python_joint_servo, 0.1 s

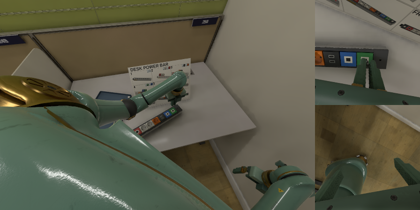R joints 5 -1 14 104 130 132 118, 358 -311 801, 0 0 -100, 0 -100 0, 110. L joints 33 14 -25 82 72 -131 130, 484 203 854, -2 0 -100, 86 -51 -1, 8. Torso joints 398. Base. Head 37 56. Camera 103 43 1423, 45 34 -83, 61 -80 0
right.servo_j([0.088, -0.021, 0.236, 1.817, 2.275, 2.297, 2.060])
right.gripper.move(0.110)
left.servo_j([0.582, 0.238, -0.442, 1.432, 1.256, -2.288, 2.266])
left.gripper.move(0.008)
torso.move(0.398)
base.move(0.000, 0.000, 0.000)
head.move(0.650, 0.970)

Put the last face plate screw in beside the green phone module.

right.servo_j([0.087, -0.021, 0.236, 1.819, 2.274, 2.298, 2.060])
left.servo_j([0.649, 0.160, -0.474, 1.274, 1.133, -2.152, 2.303])
left.gripper.move(0.000)
